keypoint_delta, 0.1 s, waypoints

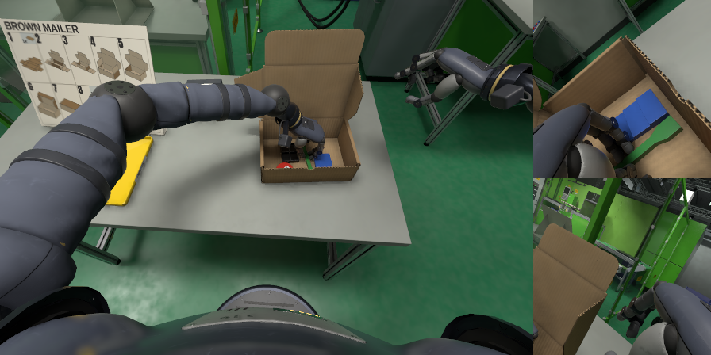R 306 335 437, -42 83 37, -30 -51 81, 32, tips 18 22 120, 18 80 129, 5 58 112, -10 41 67, -22 39 59. L 122 572 437, 0 100 1, -100 0 -5, 9, tips 16 -35 124, 24 -60 125, 6 -57 125, -10 -40 65, -21 -39 58. Camera 1389, 0 85 53, 100 0 0

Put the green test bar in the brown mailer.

R500502502519532448481467552t497466503i506524496m502544513r500499500l500500500 L500510500504500499495500498t500499500i499500500m500500500r500500500l500500500
